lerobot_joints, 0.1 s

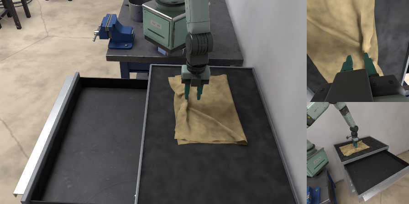R joints 39 49 5 102 -7 30 15, 401 -312 155, 0 0 -100, -70 -71 0, 34. Camera 885 -938 850, -55 48 -68, 67 75 0
{"j1.pos": 38.5, "j2.pos": 48.6, "j3.pos": 4.7, "j4.pos": 102.1, "j5.pos": -7.1, "j6.pos": 29.7, "j7.pos": 15.4, "grip.pos": 36}

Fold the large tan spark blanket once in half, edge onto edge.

{"j1.pos": 33.2, "j2.pos": 47.6, "j3.pos": 4.4, "j4.pos": 99.9, "j5.pos": -5.9, "j6.pos": 32.8, "j7.pos": 19.5, "grip.pos": 36}
